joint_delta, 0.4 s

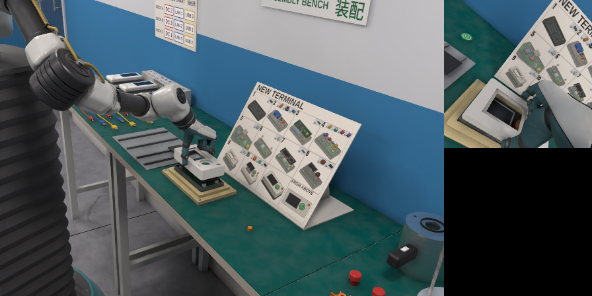R joints -30 54 102 20 -39 50, 335 -499 82, 0 0 -100, 94 -35 0, 50, tips 15 1 125, 15 89 126, 6 45 62, -10 43 56, -22 42 51. Torso joints 458. Base. Camera -566 -1193 625, 75 51 -41, 58 -81 5

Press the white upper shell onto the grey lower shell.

R518476486500502468485t501529499i502471497m500500500r500500500l501499500 B500500500
